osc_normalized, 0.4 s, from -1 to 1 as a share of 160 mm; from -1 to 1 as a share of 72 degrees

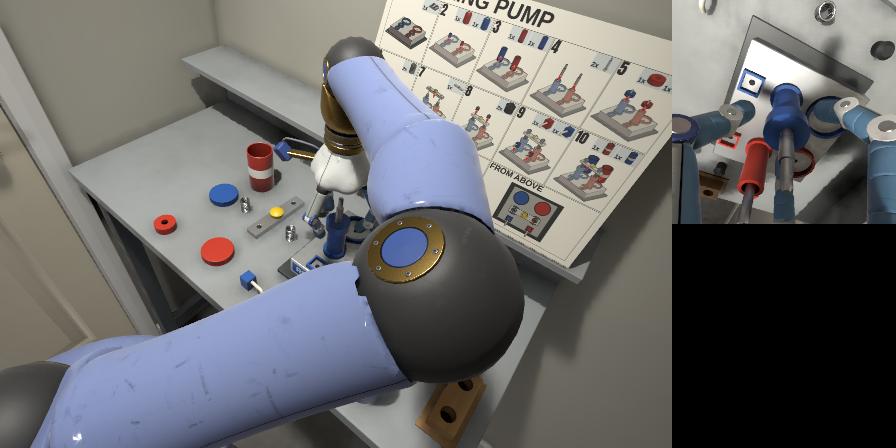R 497 -22 129, -2 -1 -100, 98 -18 -1, 59, tips 0 -36 146, 32 18 146, -34 20 147. Base. Camera 105 -231 589, 61 32 -73, 54 -84 8

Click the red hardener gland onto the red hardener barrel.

[0.008, -0.006, 0.212, 0.001, -0.001, 0.012, 0.20, 0.000, 0.000, 0.000, 0.001, 0.002, 0.006, 0.007, 0.001, 0.000, 0.000, 0.000, 0.000]
